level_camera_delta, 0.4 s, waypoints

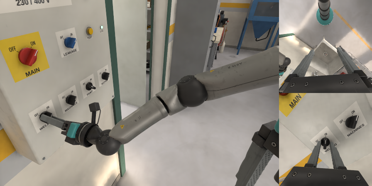R -293 365 426, -90 0 43, 31 71 64, 31. L 140 219 72, 0 100 0, 33 0 -94, 80. Camera 1583, 0 53 85, 100 1 0

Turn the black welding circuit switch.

R499499500500500500488 L500500500
